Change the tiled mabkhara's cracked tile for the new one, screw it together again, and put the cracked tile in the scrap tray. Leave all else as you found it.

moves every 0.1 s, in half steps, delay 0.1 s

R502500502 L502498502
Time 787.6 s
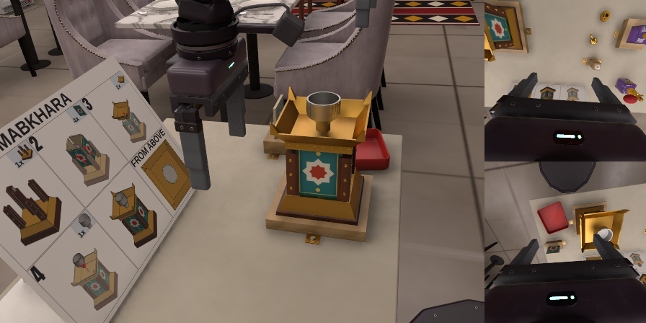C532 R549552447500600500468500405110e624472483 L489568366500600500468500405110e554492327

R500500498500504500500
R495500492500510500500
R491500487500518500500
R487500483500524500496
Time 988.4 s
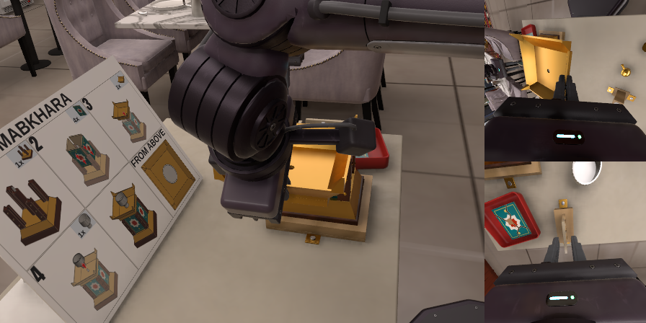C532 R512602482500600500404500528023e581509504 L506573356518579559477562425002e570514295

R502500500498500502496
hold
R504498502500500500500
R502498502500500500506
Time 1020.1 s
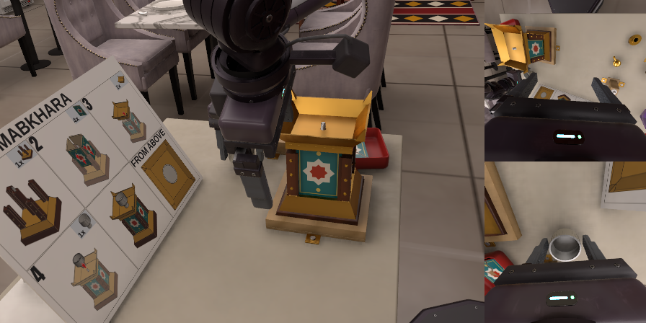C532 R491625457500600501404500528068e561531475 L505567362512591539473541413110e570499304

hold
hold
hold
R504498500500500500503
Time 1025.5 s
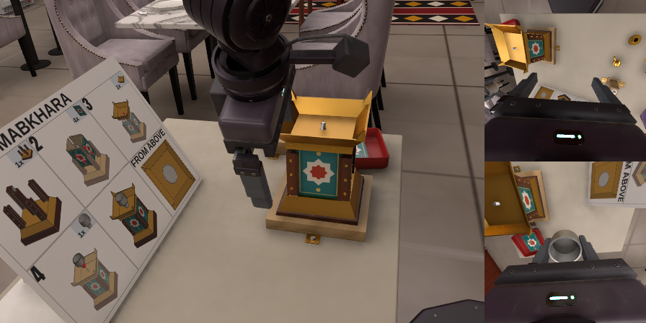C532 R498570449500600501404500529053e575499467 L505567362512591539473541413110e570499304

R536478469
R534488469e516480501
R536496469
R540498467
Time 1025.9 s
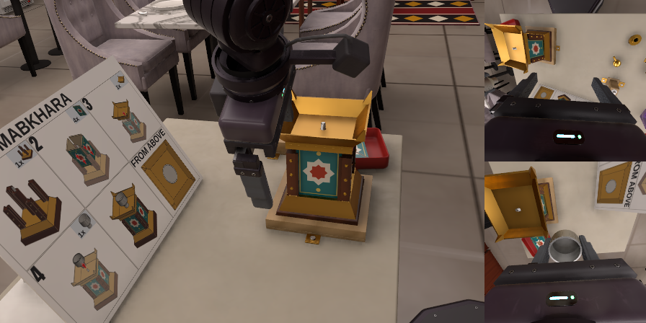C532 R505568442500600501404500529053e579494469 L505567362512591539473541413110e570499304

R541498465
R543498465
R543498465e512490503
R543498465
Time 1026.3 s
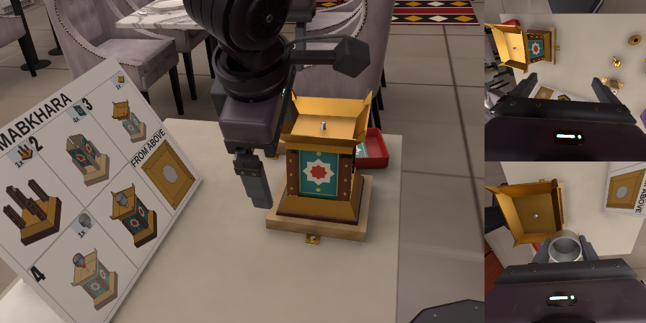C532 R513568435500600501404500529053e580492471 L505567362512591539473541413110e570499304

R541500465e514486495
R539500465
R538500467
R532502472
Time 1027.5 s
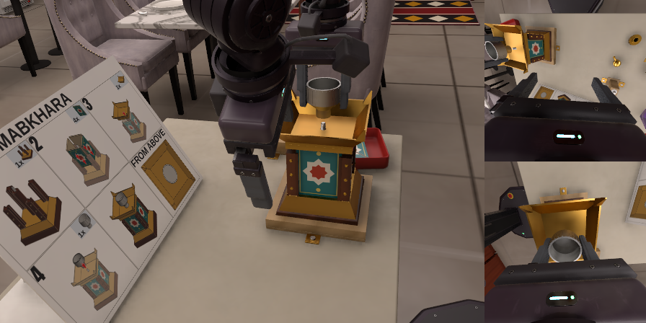C532 R528580421500600500404500529053e580493475 L505567362512591539473541413110e570499304

R502502502
hold
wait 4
R504500502
R504502504
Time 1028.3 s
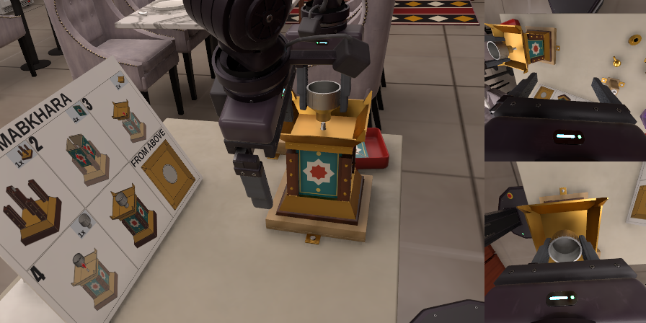C532 R528580421500600500404500529053e580494475 L505567362512591539473541413110e570499304

hold
R502502502
R502504502
hold
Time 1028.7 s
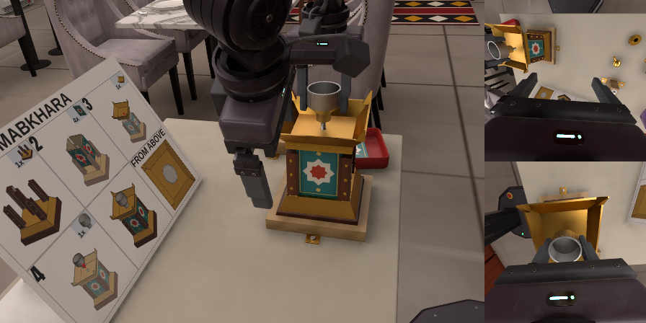C532 R528581421500600500404500529053e580494475 L505567362512591539473541413110e570499304

R504502502
R504504500
R502504500
R502502502
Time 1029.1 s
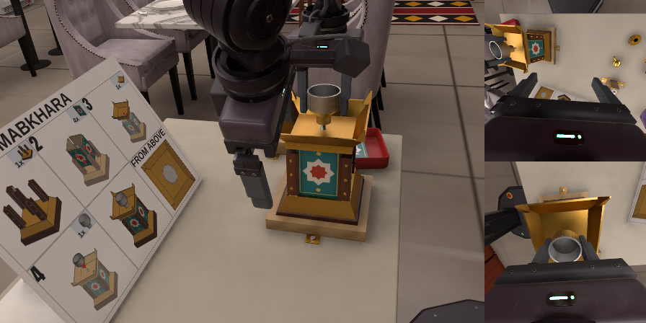C532 R528582421500600500404500529053e579494475 L505567362512591539473541413110e570499304

R502502502
hold
R502502502
R504504502
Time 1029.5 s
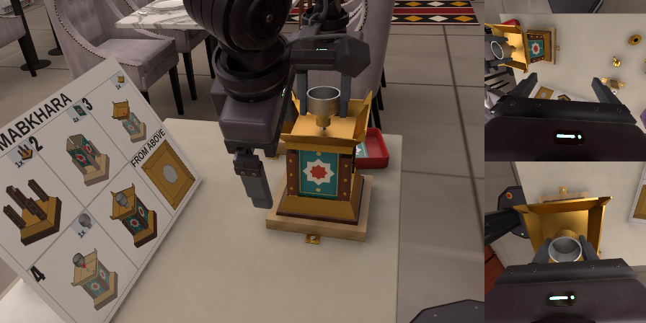C532 R528583421500600500404500529053e579495476 L505567362512591539473541413110e570499304

R504504500
R502502500
R502502500
R502498500
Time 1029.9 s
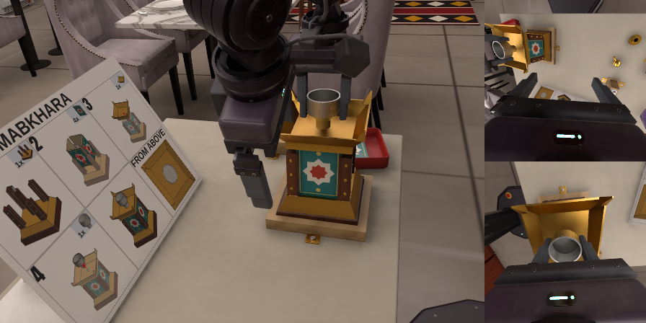C532 R528584421500600501404500529053e578495475 L505567362512591539473541413110e570499304

hold
hold
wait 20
R502498500500506500500
R502498500500518500500
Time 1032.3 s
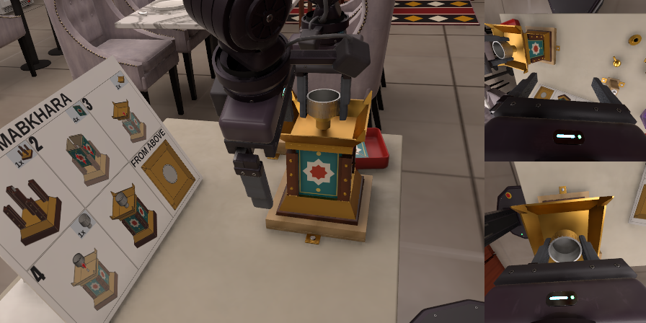C532 R528584421500600501405500531053e578495475 L505567362512591539473541413110e570499304

R502498500500528500500
R502498500500532500500
R502498500500532500500
R502498500500530500500
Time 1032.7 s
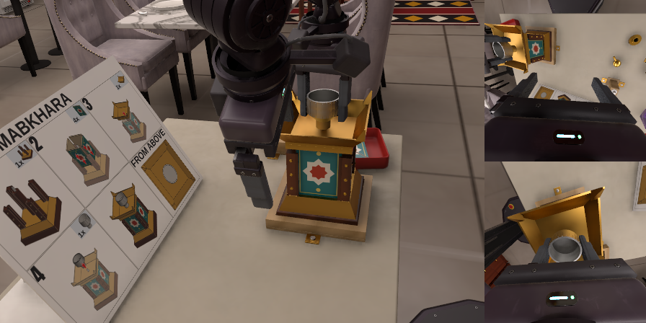C532 R528584421500600501412500548053e577496476 L505567362512591539473541413110e570499304

R502498500500530502500
R502498500500532502500
R502498500500532500500
R502498500500530502500
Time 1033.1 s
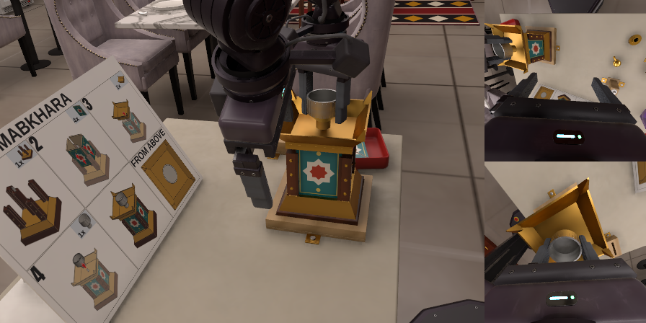C532 R528584421501600501426500567053e576498477 L505567362512591539473541413110e570499304

R502498500500530502500
R502498500500532502500
R500498500500532502500
R500498500500530502500
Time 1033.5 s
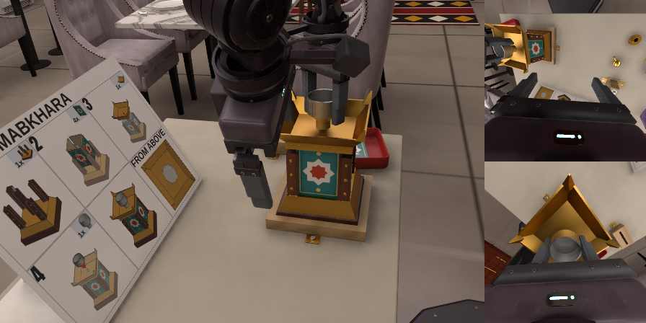C532 R528584421501600500446500584053e575500478 L505567362512591539473541413110e570499304

R500498500500530502500
R500498500500532502500
R500498500500532502500
R500498500500530502500
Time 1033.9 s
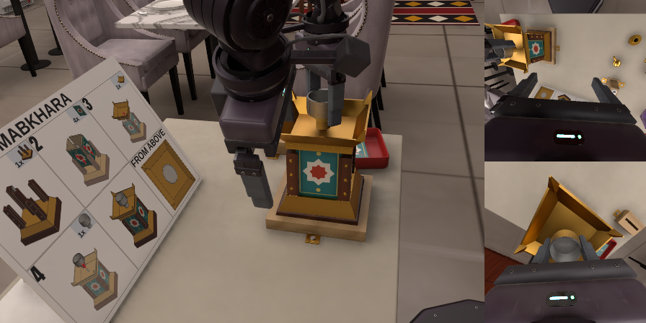C532 R528584421501600500464500593053e574501479 L505567362512591539473541413110e570499304

R500498502500524502500
hold
hold
R500498502500506502500
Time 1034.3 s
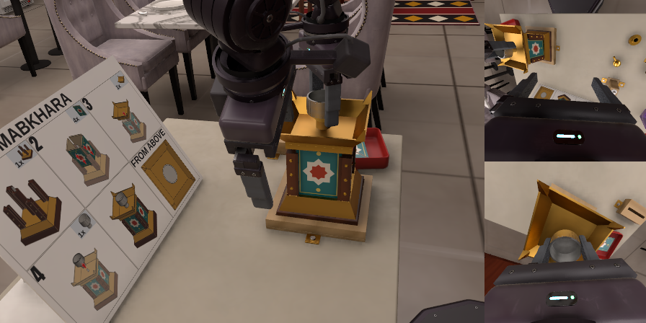C532 R528584421501600500477500597053e574503479 L505567362512591539473541413110e570499304

R500498500500534502500
R500498500500564502500
R500498500500576502500
R500498502502578502500
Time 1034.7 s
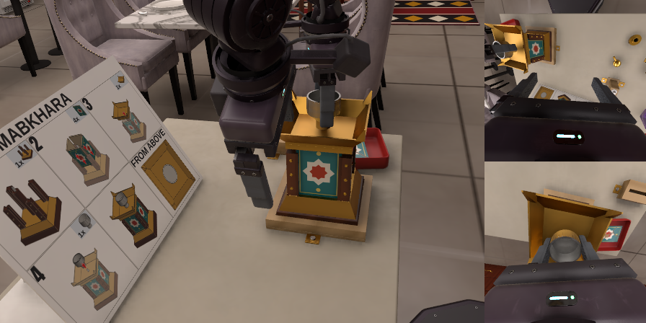C532 R528584421501600500509500600053e573504480 L505567362512591539473541413110e570499304

R500498502502578502500
R500498502502580502500
R500498502502580500500
R500498502500580500500
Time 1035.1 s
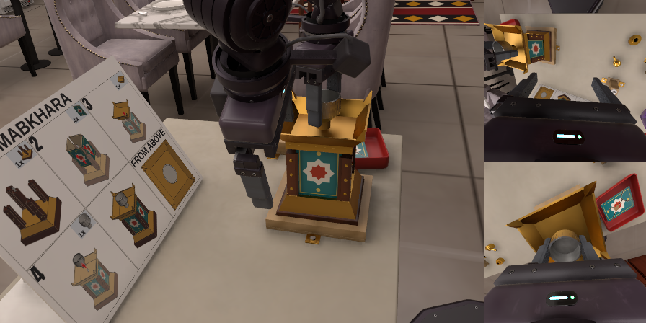C532 R528584421500600500569500573053e570509481 L505567362512591539473541413110e570499304

R500498502502580500500
R500498502502578500500
R500498502500578500500
R500498502500580500500
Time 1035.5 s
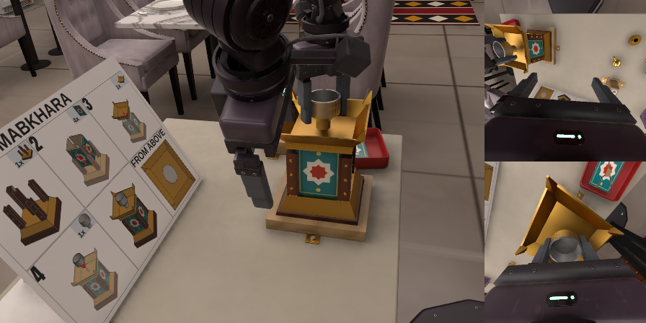C532 R528584421500600500598500521053e570509481 L505567362512591539473541413110e570499304

R500498502500580500500
R500498502500578500500
R500498502500578500500
R500498502500580500500
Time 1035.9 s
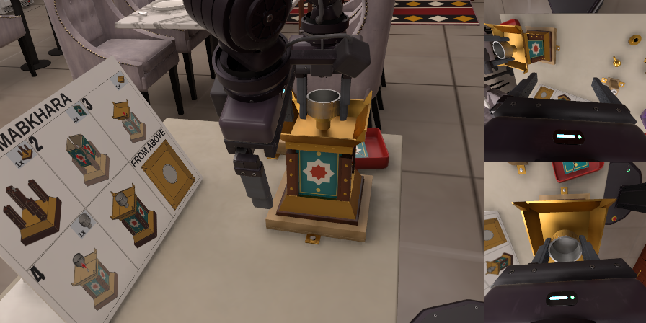C532 R528584421500600500595500470053e570509481 L505567362512591539473541413110e570499304

R500498502500580500500
R500498502500578500500
R500498502500578500500
R500498502500580500500
